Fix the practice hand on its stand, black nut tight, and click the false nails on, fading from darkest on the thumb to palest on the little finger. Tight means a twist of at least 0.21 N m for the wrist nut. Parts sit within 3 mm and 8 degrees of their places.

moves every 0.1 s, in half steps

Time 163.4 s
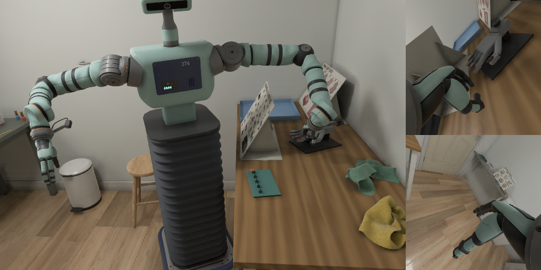C525 R369613440498600501527501404081t513490603i518589604m503590605e333562530 L600643516498600503519503402010t515477591i514444592m506463562e599557547

L383522419503512500500
L372522446502512501500
L374520470500510500500
L379516487500510500500
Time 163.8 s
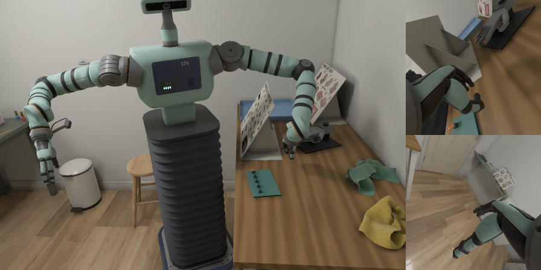C525 R369613440498600501527501404081t513490603i518589604m503590605e333562530 L573648502499600505510505401010t515477591i514444592m506463562e595569532

L384514493500508503500
L391516497500506503500
L400520498502506501500
L412524500502506501500
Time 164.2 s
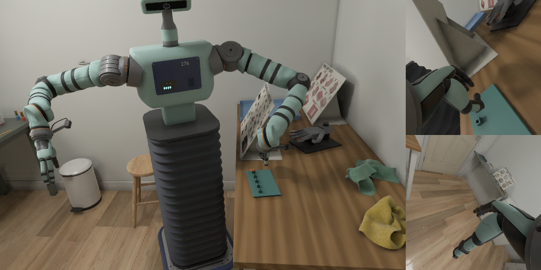C525 R369613440498600501527501404081t513490603i518589604m503590605e333562530 L549653500499600506504506400010t515477591i514444592m506463562e588580523

L435524503
L461518505
L485508503
hold
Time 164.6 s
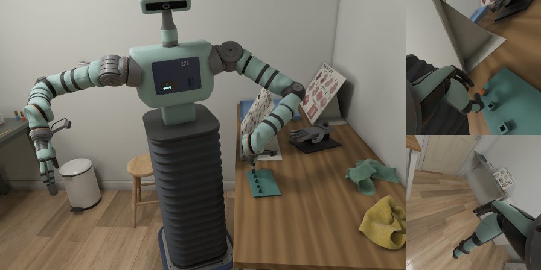C525 R369613440498600501527501404081t513490603i518589604m503590605e333562530 L538657501499600506503506400010t515477591i514444592m506463562e583586519

hold
hold
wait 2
L500498503
L502498504
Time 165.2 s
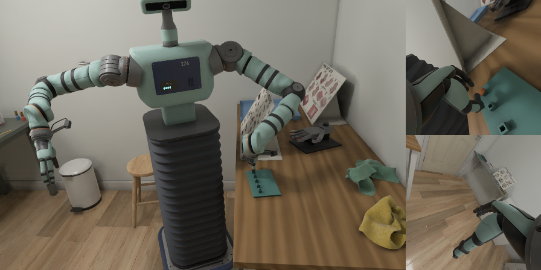C525 R369613440498600501527501404081t513490603i518589604m503590605e333562530 L538657501499600506503506400010t515477591i514444592m506463562e583586519

hold
hold
L500500503
L502508501500502500500
